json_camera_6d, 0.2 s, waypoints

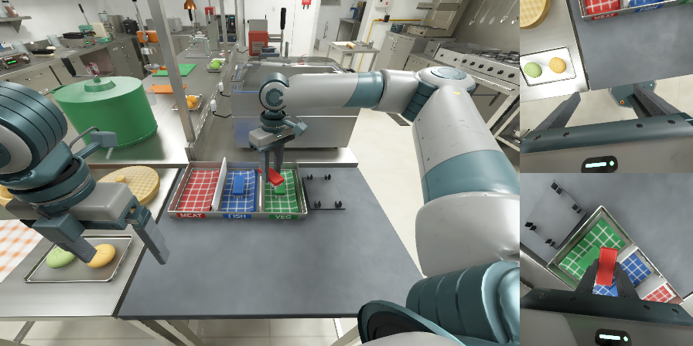R 36 5 638, 1 76 65, -80 39 -45, 37. L -246 149 365, 0 75 67, 100 1 -1, 128. Base. Camera 541, 0 -75 -66
{"right": {"position": [0.036, 0.005, 0.638], "rotation": [0.598, 0.520, -0.609, -0.801, 0.394, -0.451], "gripper": 0.037}, "left": {"position": [-0.246, 0.149, 0.365], "rotation": [0.019, -0.666, 0.745, 1.000, 0.014, -0.012], "gripper": 0.128}, "base": [0.000, 0.000, 0.000]}

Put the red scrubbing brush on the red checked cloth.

{"right": {"position": [-0.025, -0.001, 0.643], "rotation": [0.469, 0.581, -0.665, -0.883, 0.309, -0.353], "gripper": 0.000}, "left": {"position": [-0.246, 0.150, 0.365], "rotation": [0.019, -0.666, 0.746, 1.000, 0.014, -0.013], "gripper": 0.128}, "base": [0.000, 0.000, 0.000]}
